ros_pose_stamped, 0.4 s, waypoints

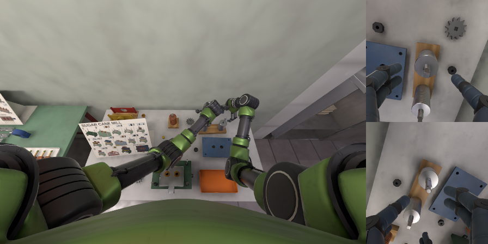R 575 -306 218, 0 0 -100, -86 -51 -1, 55, tips 0 -37 146, 12 36 147, -12 36 147. L 570 -166 180, -1 0 -100, 100 6 -1, 81, tips 0 50 146, 12 -49 147, -12 -49 147. Base. Head 0 60. Camera 101 -1 954, 50 0 -87, 0 -100 0
right_pose: {position: {x: 0.5752, y: -0.3058, z: 0.2183}, orientation: {x: -0.869, y: 0.494, z: -0.001, w: 0.003}}
right_gripper: {position: 0.0554}
right_thumb: {thumb_x: 0.0000, thumb_y: -0.0370, thumb_z: 0.1457}
right_index: {index_x: 0.0115, index_y: 0.0356, index_z: 0.1469}
right_middle: {middle_x: -0.0115, middle_y: 0.0355, middle_z: 0.1472}
left_pose: {position: {x: 0.5703, y: -0.1664, z: 0.1800}, orientation: {x: -0.685, y: -0.729, z: 0.002, w: 0.002}}
left_gripper: {position: 0.0812}
left_thumb: {thumb_x: 0.0000, thumb_y: 0.0495, thumb_z: 0.1458}
left_index: {index_x: 0.0115, index_y: -0.0488, index_z: 0.1465}
left_middle: {middle_x: -0.0115, middle_y: -0.0488, middle_z: 0.1467}
base: {forward: 0.0000, left: 0.0000, turn_left: 0.000}
head: {pan: -0.001, tilt: 1.046}

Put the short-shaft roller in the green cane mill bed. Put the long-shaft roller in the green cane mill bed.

right_pose: {position: {x: 0.5754, y: -0.3108, z: 0.1519}, orientation: {x: -0.892, y: 0.452, z: -0.002, w: -0.001}}
right_gripper: {position: 0.0817}
right_thumb: {thumb_x: 0.0000, thumb_y: -0.0502, thumb_z: 0.1455}
right_index: {index_x: 0.0115, index_y: 0.0486, index_z: 0.1467}
right_middle: {middle_x: -0.0115, middle_y: 0.0489, middle_z: 0.1471}
left_pose: {position: {x: 0.5715, y: -0.1707, z: 0.1268}, orientation: {x: -0.694, y: -0.719, z: 0.001, w: -0.002}}
left_thumb: {thumb_x: 0.0000, thumb_y: 0.0498, thumb_z: 0.1458}
left_index: {index_x: 0.0115, index_y: -0.0491, index_z: 0.1472}
left_middle: {middle_x: -0.0115, middle_y: -0.0493, middle_z: 0.1470}
base: {forward: 0.0002, left: 0.0001, turn_left: -0.001}
head: {pan: 0.000, tilt: 1.046}
